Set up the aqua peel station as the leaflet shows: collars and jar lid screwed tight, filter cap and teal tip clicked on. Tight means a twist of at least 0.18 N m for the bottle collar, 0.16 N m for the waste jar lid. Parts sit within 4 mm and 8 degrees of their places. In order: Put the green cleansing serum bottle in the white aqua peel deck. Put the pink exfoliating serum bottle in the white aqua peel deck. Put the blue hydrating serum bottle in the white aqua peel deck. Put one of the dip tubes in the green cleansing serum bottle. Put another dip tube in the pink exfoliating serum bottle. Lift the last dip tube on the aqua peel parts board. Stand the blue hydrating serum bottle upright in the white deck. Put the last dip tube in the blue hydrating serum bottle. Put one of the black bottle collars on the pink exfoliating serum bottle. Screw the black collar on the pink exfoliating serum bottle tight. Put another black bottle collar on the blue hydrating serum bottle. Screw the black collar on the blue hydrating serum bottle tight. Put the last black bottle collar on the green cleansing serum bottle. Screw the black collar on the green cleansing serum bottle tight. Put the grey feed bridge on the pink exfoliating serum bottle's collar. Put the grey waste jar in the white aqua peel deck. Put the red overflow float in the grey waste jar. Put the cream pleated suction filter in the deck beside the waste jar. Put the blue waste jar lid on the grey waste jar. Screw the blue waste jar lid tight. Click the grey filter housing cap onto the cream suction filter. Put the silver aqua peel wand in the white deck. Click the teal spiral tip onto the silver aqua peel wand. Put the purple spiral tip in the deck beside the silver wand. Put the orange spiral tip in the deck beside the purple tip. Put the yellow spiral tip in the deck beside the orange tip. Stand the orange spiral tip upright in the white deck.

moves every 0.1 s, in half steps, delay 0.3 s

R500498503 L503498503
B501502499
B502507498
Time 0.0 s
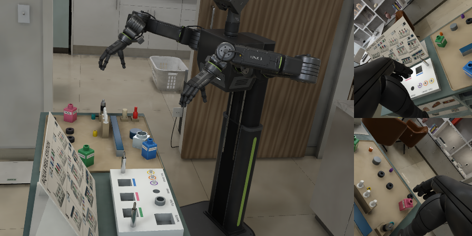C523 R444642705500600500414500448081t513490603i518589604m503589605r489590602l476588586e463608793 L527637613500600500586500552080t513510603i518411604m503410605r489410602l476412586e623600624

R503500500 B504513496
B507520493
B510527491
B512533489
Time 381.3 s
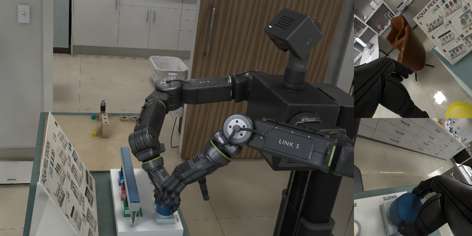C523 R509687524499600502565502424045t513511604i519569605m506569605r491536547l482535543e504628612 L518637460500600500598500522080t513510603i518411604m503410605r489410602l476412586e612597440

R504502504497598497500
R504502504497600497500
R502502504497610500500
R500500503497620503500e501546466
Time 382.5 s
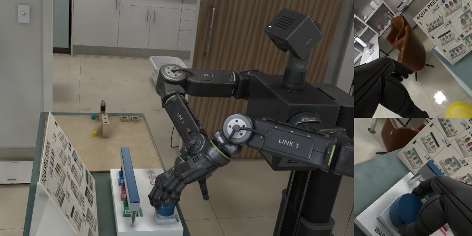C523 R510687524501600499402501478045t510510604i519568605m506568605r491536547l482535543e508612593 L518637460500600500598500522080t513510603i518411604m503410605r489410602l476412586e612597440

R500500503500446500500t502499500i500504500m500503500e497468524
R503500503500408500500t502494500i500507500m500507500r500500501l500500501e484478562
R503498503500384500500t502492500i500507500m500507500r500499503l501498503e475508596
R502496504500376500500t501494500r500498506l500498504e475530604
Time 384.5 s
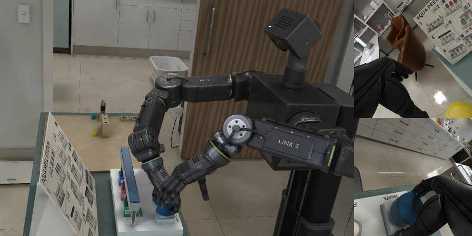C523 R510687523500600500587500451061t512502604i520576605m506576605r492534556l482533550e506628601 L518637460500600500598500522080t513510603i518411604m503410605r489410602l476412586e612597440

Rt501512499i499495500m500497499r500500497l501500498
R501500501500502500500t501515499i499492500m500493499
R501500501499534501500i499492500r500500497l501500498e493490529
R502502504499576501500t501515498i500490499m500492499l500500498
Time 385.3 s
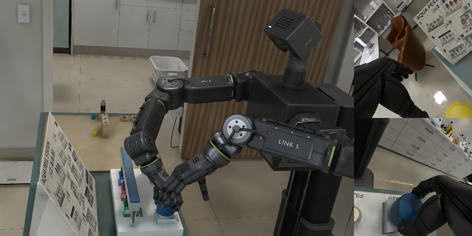C523 R510687524499600500583501445045t512511604i520569605m506569605r492533552l482533547e505624606 L518637460500600500598500522080t513510603i518411604m503410605r489410602l476412586e612597440

R503498503497594500500r500501498l500501498
R502498504497572500500e533358438
R500498503497550500500e542378424
R504500504500536497500
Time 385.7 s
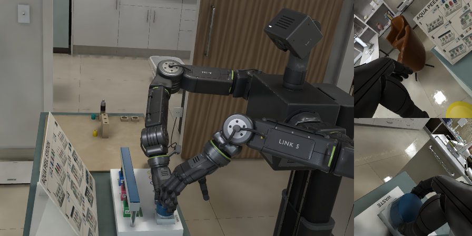C523 R510687524499600501528502404045t513511604i521569605m506569605r492533550l482533545e505607611 L518637460500600500598500522080t513510603i518411604m503410605r489410602l476412586e612598440

R506500505501532496500r500501499l500501499
R503500506500534497500e475558548
R499498504500536500500
R499498504499536501500
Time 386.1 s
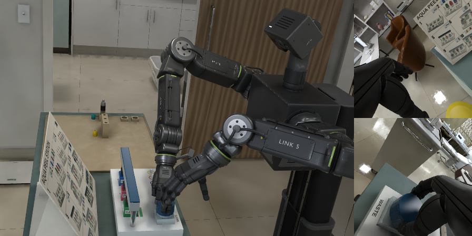C523 R510687524500600501498501400045t512511604i521569605m506569605r492534548l482534544e509595604 L518637460500600500598500522080t513510603i518411604m503410605r489410602l476412586e612597440

R500500503500552503500t503516498m499493499r499501499
R501500501500580500500e490560502
R499500501500606500500
R499500501499622501500e502546445
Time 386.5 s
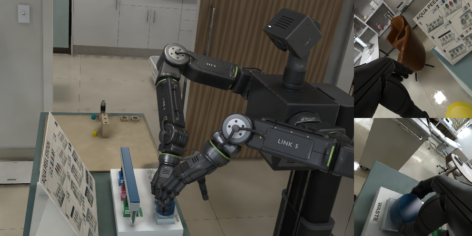C523 R510687524500600501477501403045t512511604i521569605m506569605r492535547l482535543e505605611 L518637460500600500598500522080t513510603i518411604m503410605r489410602l476412586e612597440

R501500501499626501500e513518412
R503500503500628503500e526478388
R503500503500604503500
R501498501502564504500
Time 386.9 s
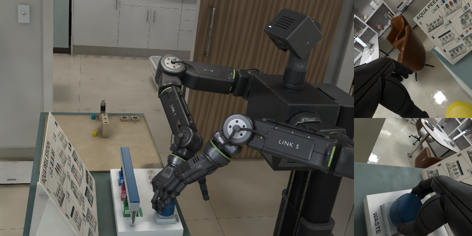C523 R510687524501600501424501435045t513511604i521569605m505569605r491536547l482535543e505613604 L518637460500600500598500522080t513510603i518411604m503410605r489410602l476412586e612597440

hold
hold
hold
hold
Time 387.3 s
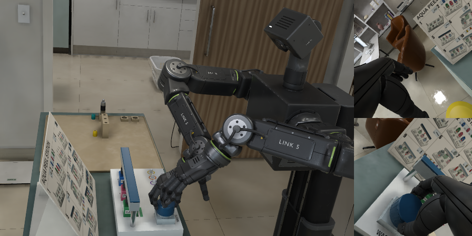C523 R510687524500600500401500485045t513511604i520569605m505569605r491536547l482535543e508610592 L518637460500600500598500522080t513510603i518411604m503410605r489410602l476412586e612597440

R503500503500504500500t501508500i499496500m500497500e503494494
R503500503500506500500t499500500i500499500m500500501e505494488
R501500501500506500500t500499500i500501500m500501500e505494488
R500500503500496500500t500499500i500502500m500502500
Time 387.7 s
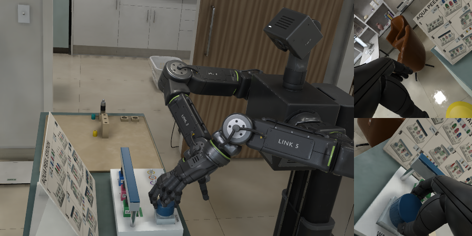C523 R510687524500600500401500486045t513511604i520569605m505569605r491536547l482535543e508610591 L518637460500600500598500522080t513510603i518411604m503410605r489410602l476412586e612597440

R500500503500460500500t501499500i500502500m500502499e495476523
R502500504500418500500t501498500i500503500m500503500
R504498504500390500500t500491500i500508500m500508500r500499503l500499503e476506589
R503498506499378499500t500490500i500507500m500506500e472530610
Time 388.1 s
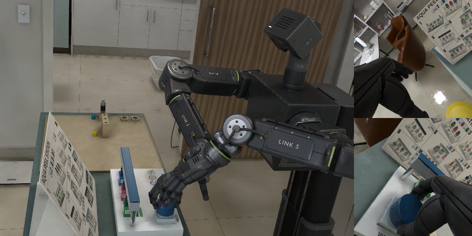C523 R510687524500600500401500486050t512508605i520570605m505571606r491536547l482535543e509608591 L518637460500600500598500522080t513510603i518411604m503410605r489410602l476412586e612597440

R500498506499374499500t500494500r500499506l501498505
R499498504499376499500t500499500l500500503
R500496503497394500500l500500502
R503496500497412500500t500501500r500500502l500500501e506460505
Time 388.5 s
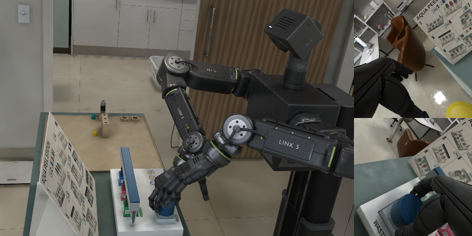C523 R510687524500600501429501430066t513499605i520578605m505578605r491535550l481534545e505609607 L518637460500600500598500522080t513510603i518411604m503410605r489410602l476412586e612598440

R501496501497426500500e508464491
R500496500497432500500t500501500l501500501e499502504
R497494500497432500500r500500501e487568529
R499496501499426499500
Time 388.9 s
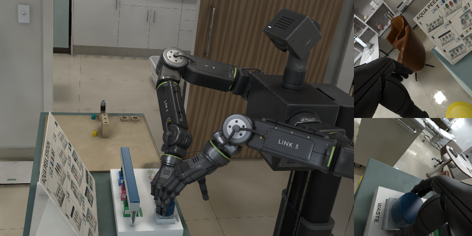C523 R510688525500600502484502401066t513500605i520578605m505578605r491534554l481533548e506603610 L518637460500600500598500522080t513510603i518411604m503410605r489410602l476412586e612598440

R502498504499418499500l500500501
R503498503497404497500
R504500501499390499500
R504500501499378499500e511558423
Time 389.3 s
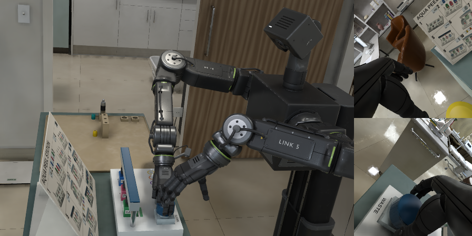C523 R510687524499600502526502403065t513501605i520578605m505578605r491534555l482533549e504616614 L518637460500600500598500522080t513510603i518411604m503410605r489410602l476412586e612597440

R503498500499382499500
R503496500499416499500
R504498501500456500500e511522458
R502498504501482501500t500503500i500496500m500496500e508524483
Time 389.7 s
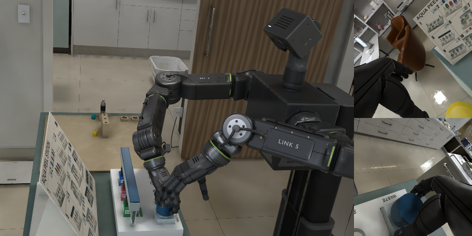C523 R510687524499600500580501440065t513501605i520578605m505578605r491534555l482533550e505628604 L518637460500600500598500522080t513510603i518411604m503410605r489410602l476412586e612598440

R502500504501490501500t500508500i500490500m500490500
R502498504500490500500t500511500i500487500m500488500
R503500503500492500500t500511500i500495500m500495500
Rt500499500i499498500m500501500
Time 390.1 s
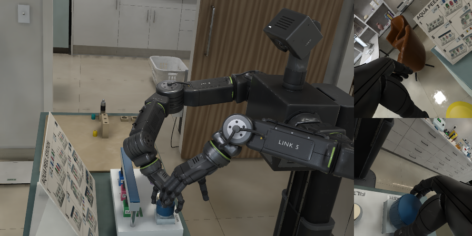C523 R510687524500600500594500465061t513502605i520576605m505576605r491534555l482533550e507631600 L518637460500600500598500522080t513510603i518411604m503410605r489410602l476412586e612597440

Rt499503500i499498500m500497500
R501500501500512500500t500509499i499494500m500493499r500500498l501500498
R500500503500552503500t500515498i499492499m500492498
R500500503500590503500r500500498l501500498e487492580
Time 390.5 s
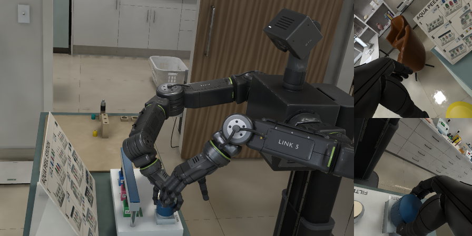C523 R510687524500600500595500469049t513508605i520569605m505570605r491534555l482533550e507632599 L518637460500600500598500522080t513510603i518411604m503410605r489410602l476412586e612598440

R499500504499616501500t501515498i499491499m500491498r500500498l500500498
R502498504497622500500r500500498e488462584
R502498504497618500500r500500498l500500498
R502498504497612500500r500500498
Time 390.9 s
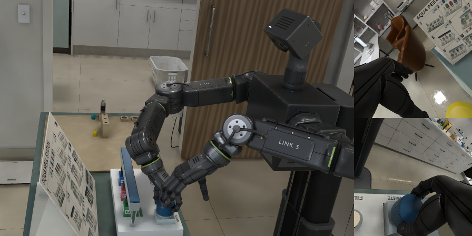C523 R510687524499600501579502439045t513510605i520568605m505568605r491534553l482533548e505631609 L518637460500600500598500522080t513510603i518411604m503410605r489410602l476412586e612597440

R502498504497608497500
R504498504497606497500t500514498r500500498l500501498
R503498503497610500500
R501498501497620503500
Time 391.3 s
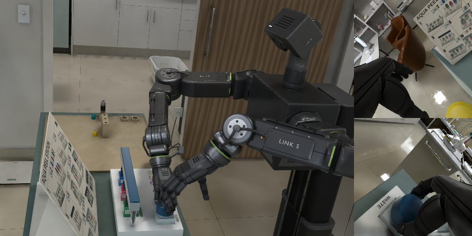C523 R510687524499600502520502402045t513510604i520568605m505568605r491534551l482533546e504620617 L518637460500600500598500522080t513510603i518411604m503410605r489410602l476412586e612597440

R500498503497626503500i499490499r500501498l500501499
R501498501497628503500e505524429
R501498501499628501500e508472399
R503498500500628503500e521410365 Le500500500
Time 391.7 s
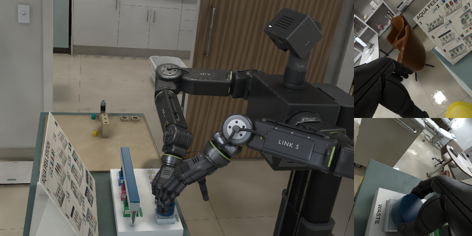C523 R510687524501600502454502411045t513511604i521568605m505568605r491534549l482534544e504625615 L518637460500600500598500522080t513510603i518411604m503410605r489410602l476412586e612597440

R500498503502608504500t500507500i499496500m500495500e531392371
R500496506502570504500t501500500i500501500m500501500e530420408
R499496507502536504500t501499500
Rt501499500i500502500m500502500
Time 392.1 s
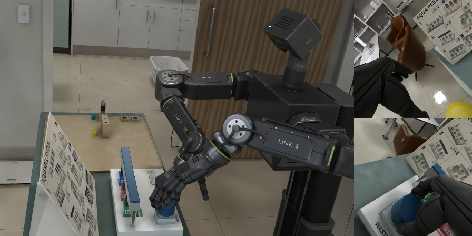C523 R511688524502600500406502467045t512510604i521567605m505568605r492535547l481535543e507615596 L517637460500600500598500522080t513510603i518411604m503410605r489410602l476412586e612597440

R500498506500482500500t500498500i500502500m500502500e502478504
R500500503500438500500t500498500i500503500m500503500e494464533
R501500501500400500500t500492500i500508500m500508500r500499503l500498502e482484570
R503500503500380500500t500491500i499507500m500506500l500499502e471526606
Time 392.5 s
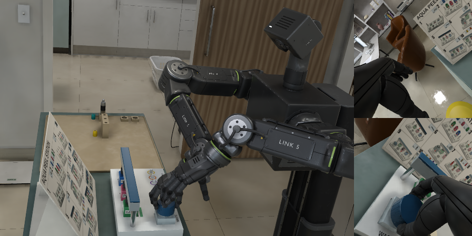C523 R510687524500600500401500489049t513508605i521570605m505570605r492535547l481535543e509609591 L518637460500600500598500522080t513510603i518411604m503410605r489410602l476412586e612597440

R502498504500374500500t500495500m500504500l501499505
R500500506497374500500r500500505l501499504
R499498504497386500500r500500504l500500502e498476550
R500496500497404500500r500500503l500500501e503470524
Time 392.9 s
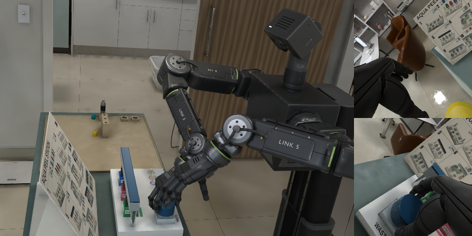C523 R511688524501600501423501437064t513500605i521577605m505577605r492534550l481534545e505609605 L518637460500600500598500522080t513510603i518411604m503410605r489410602l476412586e612597440

R503496500499422499500r500500502l500500501
R500496500499432499500e508464488
R497496500497434500500
R497494500497434500500l500500501
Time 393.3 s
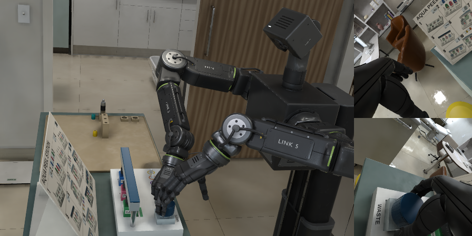C523 R510688524500600502478502403065t513500605i520578605m505578605r492534554l482533548e505604610 L518637460500600500598500522080t513510603i518411604m503410605r489410602l476412586e612598440

R501496501497430500500
R503498503497424497500e488604522
R503500503499406499500
R503498503499390499500e504582455
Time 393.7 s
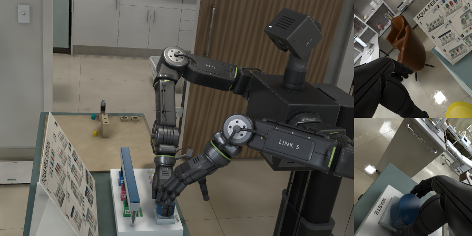C523 R510687524499600502518502402065t513500605i520578605m505578605r492534555l482533550e504610612 L518637460500600500598500522080t513510603i518411604m503410605r489410602l476412586e612597440

R503498503499378499500
R504496501499384499500
R504496501499420499500
R503498503500460500500e511528464
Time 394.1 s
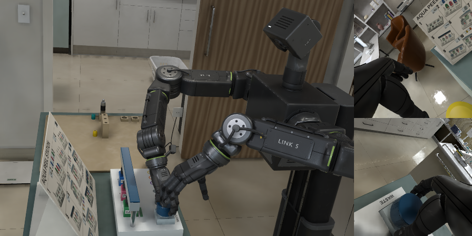C523 R510687524499600501569501427065t513500605i520578605m505578605r492534555l482533550e504625608 L518637460500600500598500522080t513510603i518411604m503410605r489410602l476412586e612598440

R502500504501484501500t500504500i500496500m500496500
R502500504501490501500t500510500i500490500m500490500e506522487
R500500503500490500500t500512500i500488500m500488500
Rt500507500i500498500m500497500
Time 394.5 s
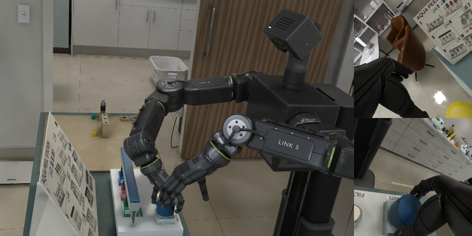C523 R510687524500600500593500464065t513500605i520578605m505578605r492534555l482533550e506630600 L518637460500600500598500522080t513510603i518411604m503410605r489410602l476412586e612597440

Rt500502500i500501500m500499499r500500499
Rt500508500i499498500m500496499r500500498l501500498
R503498503500516503500t500513499i499494500m500493499r500500497
R503500503500554503500m500493499
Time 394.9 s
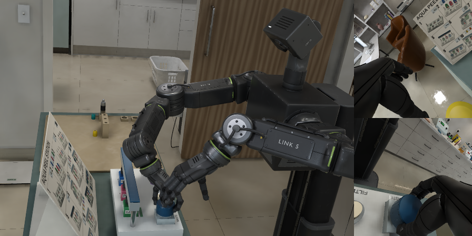C523 R510687524500600500595500469049t513508605i520569605m505571606r492534555l482533550e507632599 L518637460500600500598500522080t513510603i518411604m503410605r489410602l476412586e612597440

R503500503500592500500t500515498i500492499m500489498r500500498l500500498e487492580
R502500504500616500500r500500498
R502498504499622499500i499492499r500500498l500500498e488456581
R499498504497618500500t502514498r500500498l501501498
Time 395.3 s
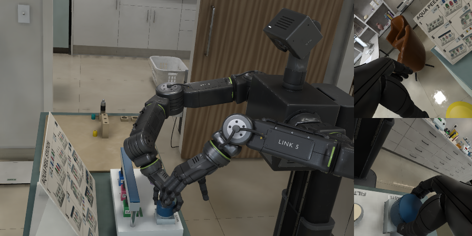C523 R510687524499600501588501452046t513510605i520568606m505570605r492534553l482533548e506632605 L518637460500600500598500522080t513510603i518411604m503410605r489410602l476412586e612597440

R499498504497612500500
R502500504497606500500r500500498l500500498e498446517 Le500498500
R504500504497604500500
R504500504497608500500
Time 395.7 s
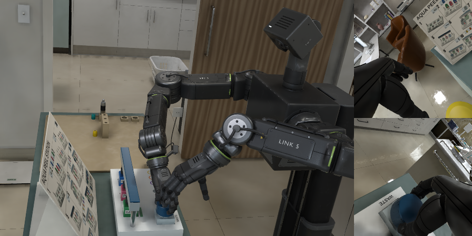C523 R510688524499600502534502406046t513511605i520568605m505570605r492534550l482534545e504622616 L518637460500600500598500522080t513510603i518411604m503410605r489410602l476412586e612597440

R503498503496616502500m500490499r500501499l500501499
R501498501496624502500
R501498501497628503500e505524429
R501498501499628501500e509474395
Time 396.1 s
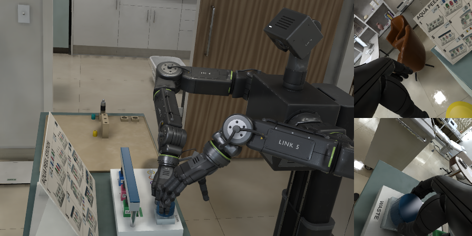C523 R510688524501600502471502404045t513511605i520568605m505570605r492534549l482534544e504622617 L518637460500600500598500522080t513510603i518411604m503410605r489410602l476412586e612597440

R501500501500626503500r499501499e521410365 Le497500500
R500498503502604504500e530396373
R499498504502564504500
hold
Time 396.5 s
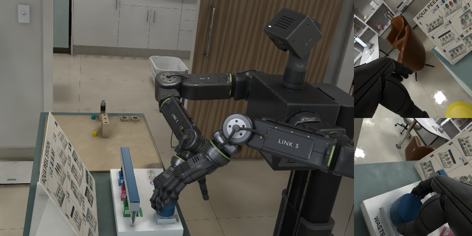C523 R510688524502600500413502451045t513510605i520568605m505569605r492534548l482535543e505620602 L518637460500600500598500522080t513510603i518411604m503410605r489410602l476412586e612597440

R499498504501510501500e506488484
hold
hold
hold
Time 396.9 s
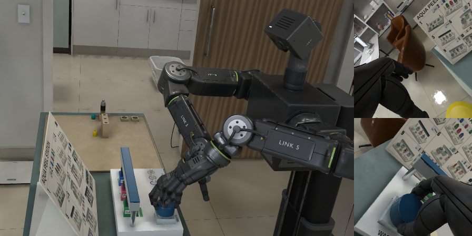C523 R510688524501600500401500485045t513510604i520568605m505569605r491535547l482535543e508612592 L518637460500600500598500522080t513510603i518411604m503410605r489410602l476412586e612597440

R501498501500504500500t500508500i499496500m500496500
R501498501500506500500t501500500i500499500m500499500e505492488
R501498501500506500500t500499500i500501500m500501500e505490488
R503498503499496501500t500499500i500502500m500502500e503488497
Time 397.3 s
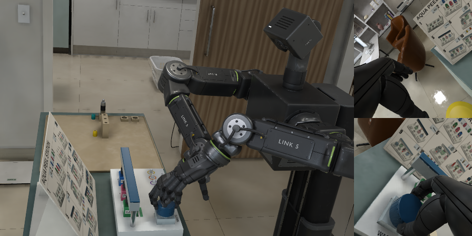C523 R510688524500600500401500486045t513510604i520567605m505568605r491535547l482535543e508611591 L518637460500600500598500522080t513510603i518411604m503410605r489410602l476412586e612597440

R503498503500460500500t500499500i500503500m500502500e498474517
R502500504500418500500t500498500i500503500m500503500
R502498504500390500500t500493500i500508500m500508500r500499503l500500501e476504589
R502498504500378500500l501498503e471532612
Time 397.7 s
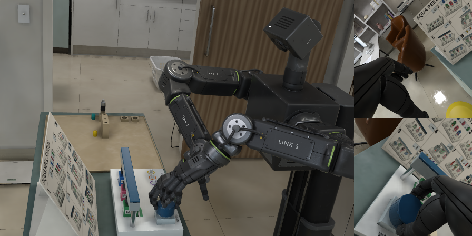C523 R510688524500600500401500486050t513507605i520569605m505570606r491535547l482535543e509608591 L518637460500600500598500522080t513510603i518411604m503410605r489410602l476412586e612598440

R500498506499374499500r501498504l500498504
R500498503497376500500r500500505l500499502
R500498503497394500500r500500504l500500501
R501496501497414500500l501500501e507456501
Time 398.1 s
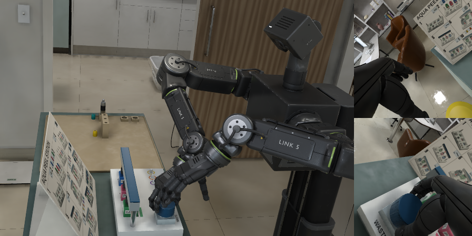C523 R510688524500600502429502430063t513501605i520577605m505578606r491534550l482533545e505610607 L518637460500600500598500522080t513510603i518411604m503410605r489410602l476412586e612598440

R501496501499428499500r500500502e509458487
R500496500499434499500l500500501e504484493
R497496500497436500500l500500501
R499496499497434500500l500500501
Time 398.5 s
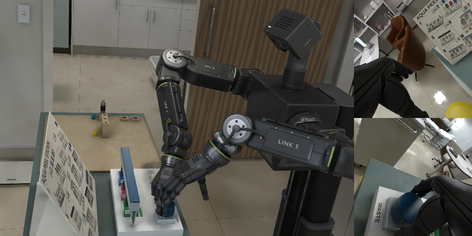C523 R510688524500600502483502401065t513500605i520578605m505578606r492534554l482533547e506603609 L518637460500600500598500522080t513510603i518411604m503410605r489410602l476412586e612598440

R501498501497428497500l500500501e486604530
R503498506497416497500l500500502
R504498504499398499500
R503500503499384499500e507572439
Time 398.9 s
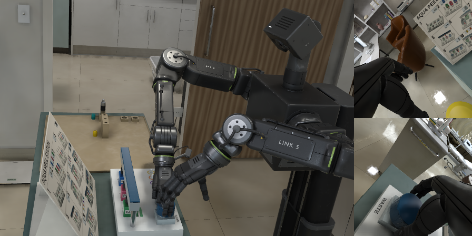C523 R510688524499600502523502403065t513500605i520578605m505578606r492534556l482533549e504613613 L518637460500600500598500522080t513510603i518411604m503410605r489410602l476412586e612597440

R503500500499376499500
R503498500499400499500
R504496501499440499500e513530450
Rt500501500i500499500m500499500e509532478
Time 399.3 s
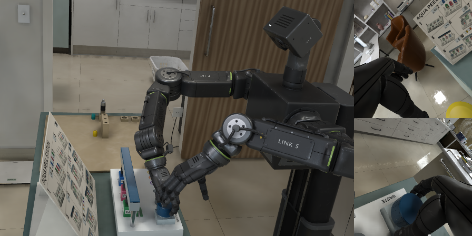C523 R510688524499600501575501434065t513500605i520578605m505578606r492534556l482533550e505626605 L518638460500600500598500522080t513510603i518411604m503410605r489410602l476412586e612598440

R502500504500490503500t500507500i500493500m500493500
R502500504501490501500t500512500i500488500m500489500
R501500501501490501500t500511500i500489500m500488500
Rt500501500i499500500m500500499
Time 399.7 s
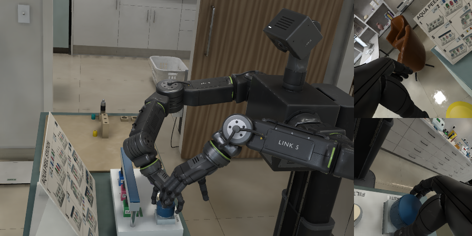C523 R510687524501600500593499464064t513501605i520577605m505578606r492534556l482533550e506631600 L518637460500600500598500522080t513510603i518411604m503410605r489410602l476412586e612598440

R501498501t500505500i499499500m500501499r500500498l501500499
R500498503499502501500t499511499i499496500m500498499l501500498
R500500503499534501500t500513499i499494500m500495499r500500497
R502500504500576500500t500514498i499490499m500492499l501500498
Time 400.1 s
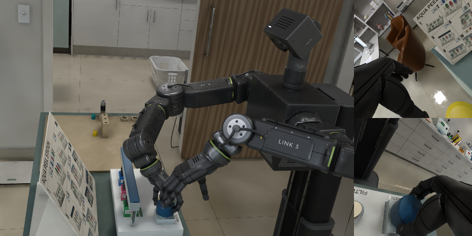C523 R510688524500600500595500469049t513508605i520570606m505570605r492534556l482533550e507632598 L518637460500600500598500522080t513510603i518411604m503410605r489410602l476412586e612598440

R502500504500608500500t501514498i499489499m500491499r500500498l501500498
R500500503500622500500r500500498l500500498e487470586
R500500503499620501500r500500498l500500498
R500500503497614500500r500500498l500500498
